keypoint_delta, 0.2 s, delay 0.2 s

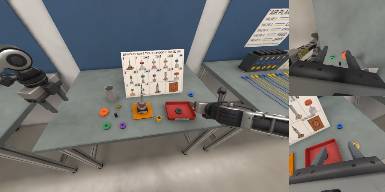R 296 409 332, 9 64 76, 99 1 -12, 68. L -371 328 267, 0 100 0, 10 0 99, 58. Base. Head 0 46. Camera 509, 0 72 70, 100 0 0

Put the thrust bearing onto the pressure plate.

R566538516516500504514499490 L500500500 E499500
